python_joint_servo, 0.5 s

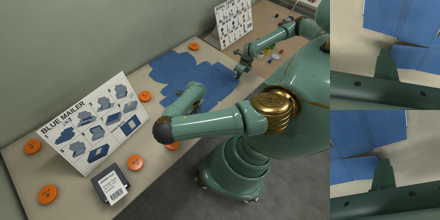R joints 68 54 -94 125 88 -95 104, 343 -216 35, 0 -2 -100, -1 -100 2, 0. L joints 75 54 -101 124 88 -90 103, 346 220 36, 0 2 -100, 0 -100 -2, 0. Torso joints 337. Base. Camera 55 664 868, 41 -37 -83, -67 -75 1
right.servo_j([1.192, 0.936, -1.636, 2.180, 1.543, -1.656, 1.818])
right.gripper.move(0.000)
left.servo_j([1.302, 0.935, -1.756, 2.172, 1.543, -1.579, 1.791])
left.gripper.move(0.000)
torso.move(0.337)
base.move(0.000, 0.000, 0.000)

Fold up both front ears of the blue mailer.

right.servo_j([1.199, 0.956, -1.621, 2.194, 1.563, -1.650, 1.800])
left.servo_j([1.313, 0.953, -1.741, 2.185, 1.568, -1.579, 1.777])
